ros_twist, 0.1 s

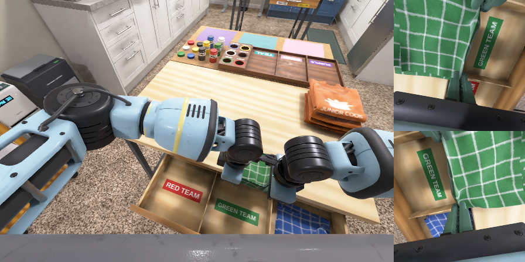R 348 -215 786, 2 -1 -100, 94 -35 3, 3. L 393 -103 784, 2 -1 -100, -94 35 -3, 3. Base. Head 0 53. Camera 199 0 1273, 61 0 -80, 0 -100 0

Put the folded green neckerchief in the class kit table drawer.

right_twist: {linear: {x: -0.039, y: 0.012, z: -0.007}, angular: {x: 0.04, y: 0.09, z: -0.01}}
right_gripper: {position: 0.000}
left_twist: {linear: {x: -0.049, y: 0.023, z: -0.009}, angular: {x: 0.00, y: 0.00, z: 0.00}}
left_gripper: {position: 0.000}
cmd_vel: {linear: {x: 0.000, y: 0.000}, angular: {z: 0.00}}
head: {pan: 0.00, tilt: 0.00}
